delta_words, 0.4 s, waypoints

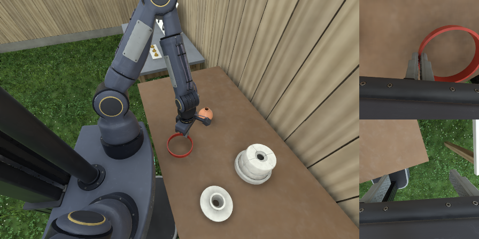R 128 426 -206, 0 100 0, 8 0 -100, 110. L 20 636 411, 0 100 0, -51 0 -86, 4. Base. Camera 681, -1 79 62, 100 2 0

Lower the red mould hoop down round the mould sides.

R right 0 tipaway 0 L right 65 up 104 near 23 tipaway 0 close 3 B500500500
